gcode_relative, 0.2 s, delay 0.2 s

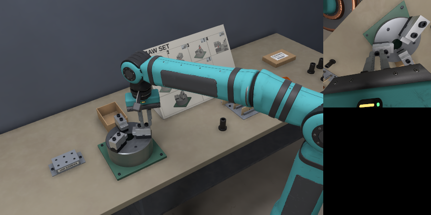R 560 73 150, 0 0 -100, 65 76 0, 16. Camera -68 611 858, 56 -55 -62, -74 -67 -7

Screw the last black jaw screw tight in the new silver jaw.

G91 G1 X-0.3 Y1.0 Z0.0 A0.1 B-0.1 C23.4 S15.7
